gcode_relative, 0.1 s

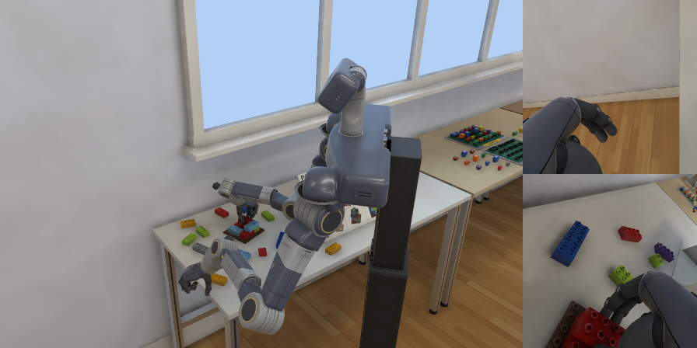R 472 -413 825, 1 -1 -100, -44 -90 1, 25, tips 13 25 124, 23 65 125, 6 65 124, -10 43 56, -22 42 51. L 490 95 848, 0 -1 -100, -100 6 0, 52, tips 15 -14 125, 24 -80 125, 7 -80 126, -10 -40 66, -21 -39 59. Base. Camera -44 1219 1917, 23 -86 -46, -97 -26 -1

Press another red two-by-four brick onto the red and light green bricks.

T1 G91 G1 X0.3 Y0.3 Z3.1 A0.0 B0.0 C0.0 S10.5
T1 M100 (thumb) -2.0 -8.2 4.0
T1 M100 (index) 0.4 4.1 1.7
T1 M100 (middle) -0.4 3.4 1.2
T2 G91 G1 X0.0 Y0.0 Z0.0 A0.0 B0.0 C0.0 S51.6
